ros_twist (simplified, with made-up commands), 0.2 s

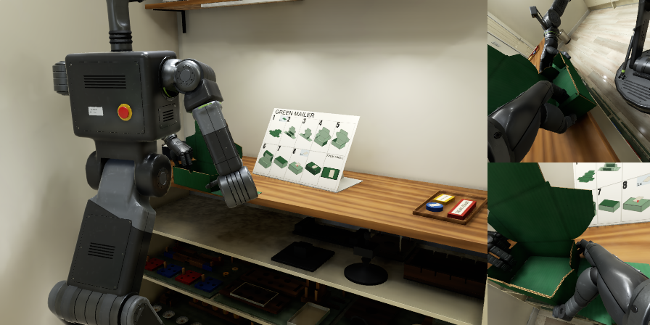R 379 -109 849, 26 77 -59, 95 -32 0, 96, tips 13 -18 116, 21 125 111, 3 122 114, -13 124 110, -29 119 90. L 438 84 862, 8 -10 -99, 33 94 -7, 9, tips 15 -35 123, 24 -59 125, 6 -60 124, -10 -44 54, -22 -41 51. Base. Camera -1171 -861 1367, 89 37 -25, 38 -92 -3

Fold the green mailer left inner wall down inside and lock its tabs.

right_twist: {linear: {x: 0.005, y: 0.002, z: -0.003}, angular: {x: 0.00, y: 0.00, z: 0.00}}
right_gripper: {position: 0.096}
right_thumb: {thumb_x: 0.006, thumb_y: 0.000, thumb_z: 0.004}
right_index: {index_x: -0.002, index_y: -0.008, index_z: 0.006}
right_middle: {middle_x: 0.000, middle_y: 0.000, middle_z: 0.000}
right_ring: {ring_x: 0.000, ring_y: 0.000, ring_z: 0.000}
right_little: {little_x: 0.000, little_y: 0.000, little_z: 0.000}
left_twist: {linear: {x: 0.003, y: -0.012, z: 0.038}, angular: {x: 0.20, y: -0.08, z: 0.00}}
left_gripper: {position: 0.013}
left_thumb: {thumb_x: -0.001, thumb_y: 0.016, thumb_z: 0.001}
left_index: {index_x: -0.005, index_y: -0.013, index_z: 0.000}
left_middle: {middle_x: 0.000, middle_y: -0.017, middle_z: 0.001}
left_ring: {ring_x: 0.002, ring_y: -0.004, ring_z: -0.005}
left_little: {little_x: 0.000, little_y: 0.000, little_z: 0.000}
cmd_vel: {linear: {x: 0.000, y: 0.000}, angular: {z: 0.00}}
